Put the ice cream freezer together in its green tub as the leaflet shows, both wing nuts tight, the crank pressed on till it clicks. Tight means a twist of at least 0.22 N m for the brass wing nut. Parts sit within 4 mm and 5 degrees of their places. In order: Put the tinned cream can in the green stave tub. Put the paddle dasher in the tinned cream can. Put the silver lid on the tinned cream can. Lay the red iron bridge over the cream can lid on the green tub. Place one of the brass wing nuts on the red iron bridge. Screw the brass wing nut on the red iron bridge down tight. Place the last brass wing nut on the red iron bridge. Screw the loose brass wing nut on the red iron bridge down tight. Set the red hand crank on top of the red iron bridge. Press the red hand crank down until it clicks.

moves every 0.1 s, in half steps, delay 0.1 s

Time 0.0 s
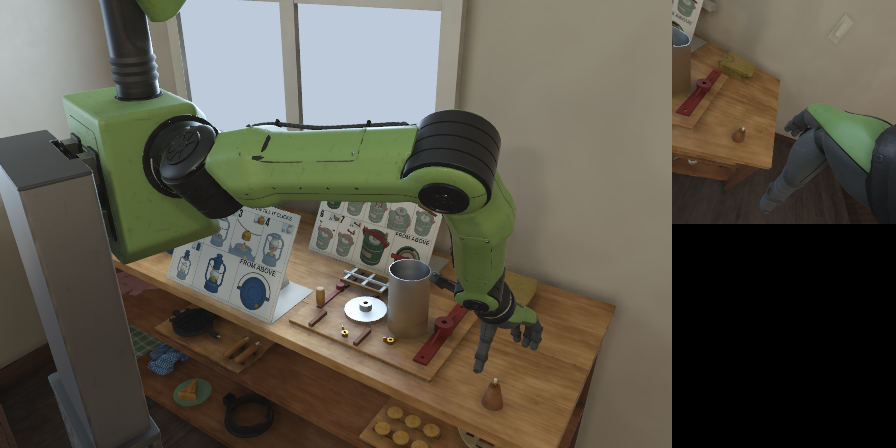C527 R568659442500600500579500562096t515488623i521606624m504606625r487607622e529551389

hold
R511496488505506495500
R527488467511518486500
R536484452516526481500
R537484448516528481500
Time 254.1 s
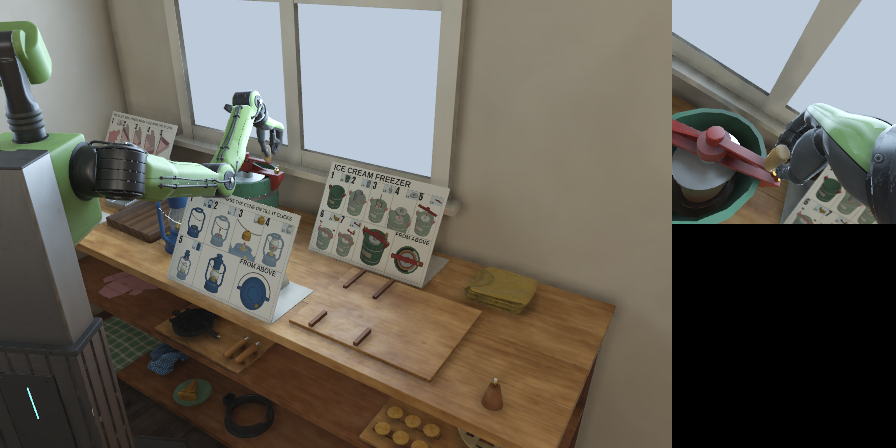C527 R443650682497600507557496582014t509529624i523560626m506558624r490543556e415639596

hold
R491502504500500500500t508506500i499497499
R493504505t503502500i500499500
Rt500499500i500501500m500501500
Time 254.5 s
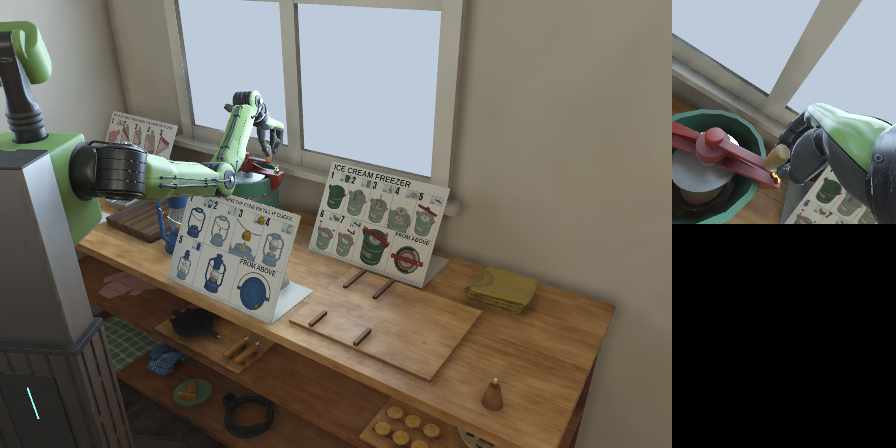C527 R443649682497600507557496582014t508530623i523560626m506558624r490543557e415639597

R493502503t501498500i500502500m500503500
Rt502496500i500504500m500504500
R496500499t503496500i500504500m500505500
R498500498t505488500i500514499m500516500r500498504
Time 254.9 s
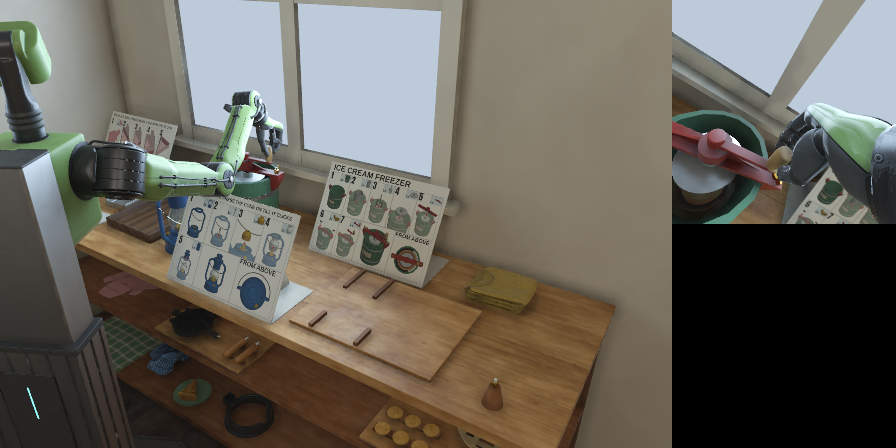C527 R442650683497600507557496582020t507526624i523562626m506560624r490543557e415639597

Rt506484501i500517500m500520501r500499505
Rt505489501m500515501r500499505
Rt504496500r500499505
Rt502501500r500499504
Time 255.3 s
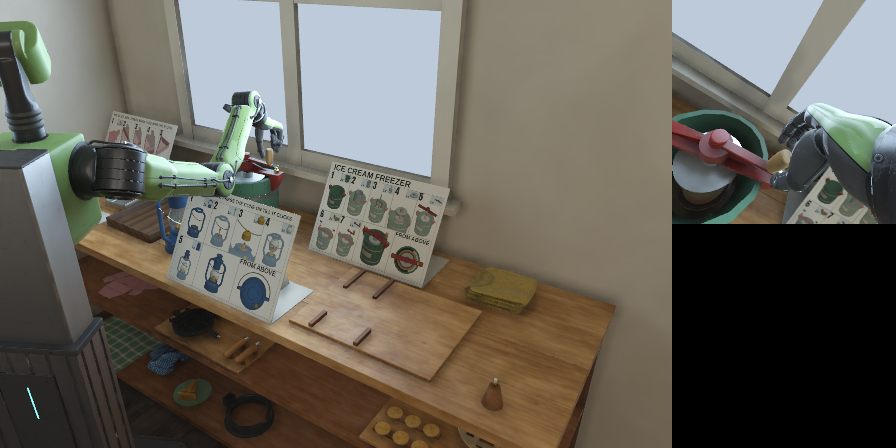C527 R442650682497600507557496582051t513512624i523578626m506579625r490541562e415639597

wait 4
R500500500
hold
R500500502
hold
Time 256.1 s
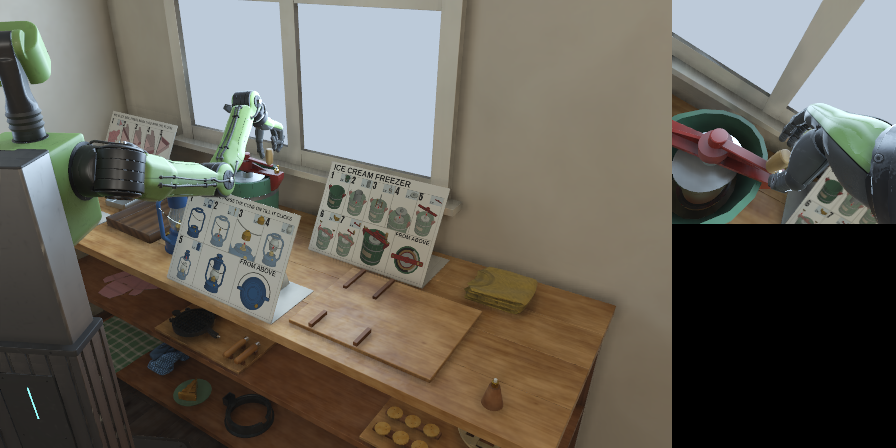C527 R442650682497600507557496582052t515513624i523580626m506580625r490540566e415639596

hold
hold
R488468508500494500500
R476442518498488500500
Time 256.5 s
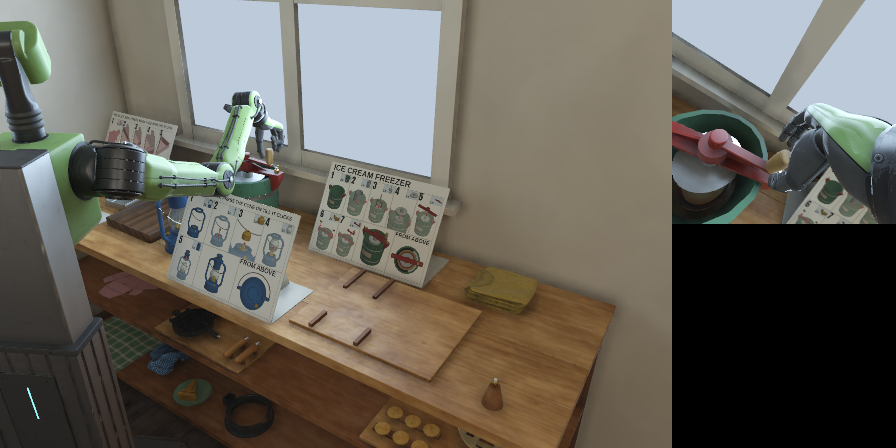C527 R442650682497600507557496582052t515513624i523580626m506580625r490540566e415639597

R450454533495478497500
R425492546493468496500
R410510551493464494500
R415510548493466494500
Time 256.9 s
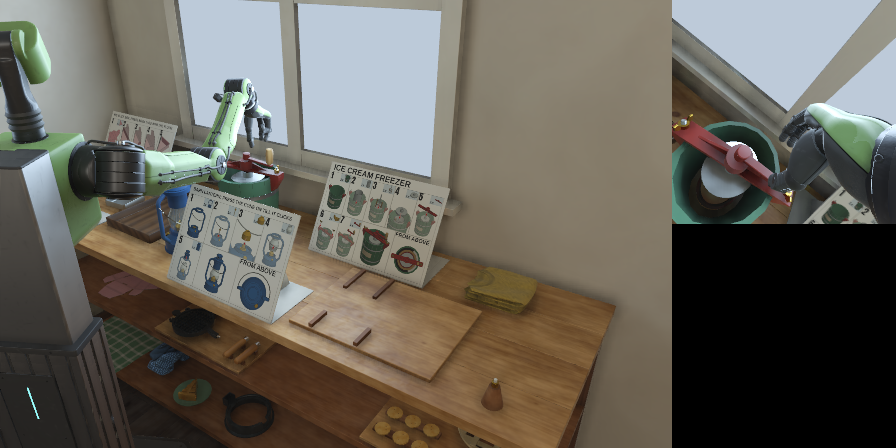C527 R430643690498600503541499591052t515513624i523580626m506580625r490540566e410630602

R447504528497478495500
R480500508
R498500500
hold
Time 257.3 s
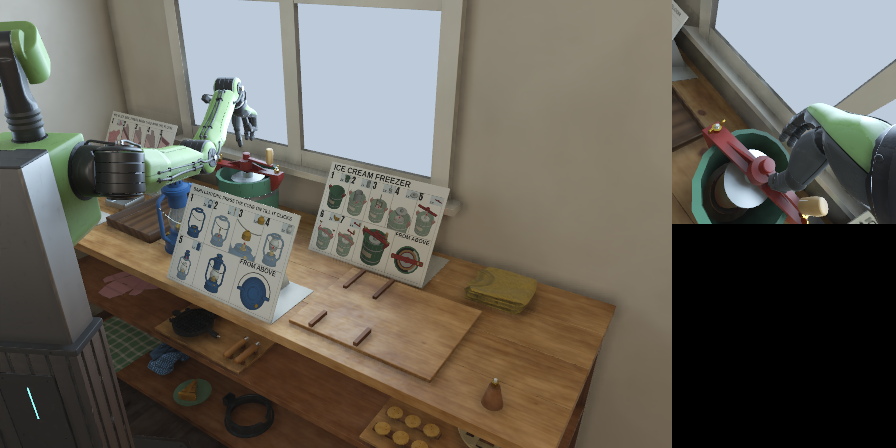C527 R421644694500600500528500596052t515513624i523580626m506580625r490540566e403626605

R498502502t500505500i500496500m500496500
R498508502i500495500m500495500
R498516502t500505500i500495500m500495500
R500522500t500504500i500494500m500495500
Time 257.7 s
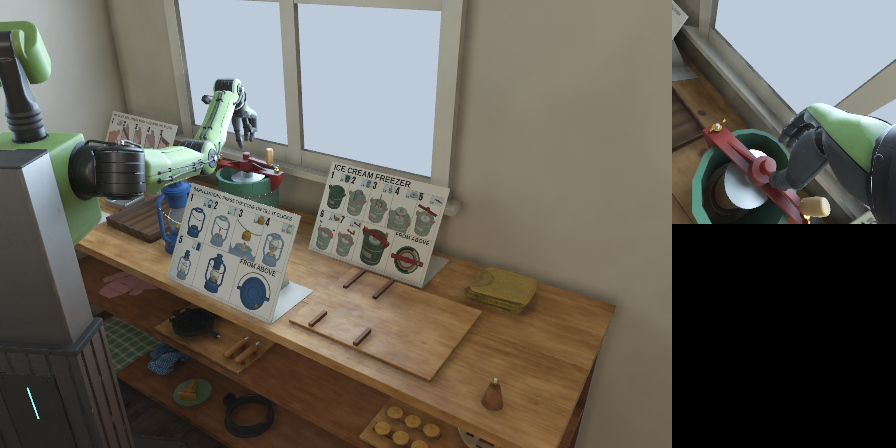C527 R421645695500600501529499596044t515517624i523576626m506576625r490540566e403627605

R500522500t500504500i500494500m500495500
R500520500500502502500t500504500i500494500m500495500
R500520500t500504500i500494500m500495500
R500512500500500500500t500504500i500494500m500495500
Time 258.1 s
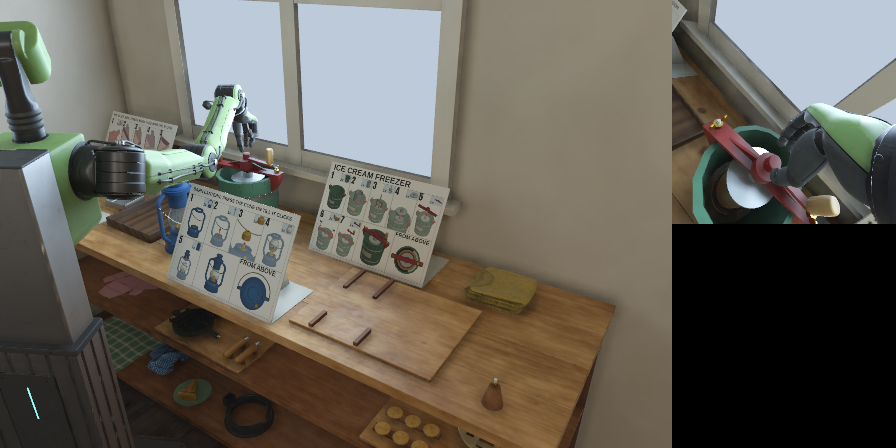C527 R421650695500600500529500596033t515521624i523570626m506570625r490540566e403629605

R502504498t500505500i500494500m500495500
Rt500505500i500494500m500495500
Rt500505500i500494500m500495500
R498500500t500505500i500494500m500495500
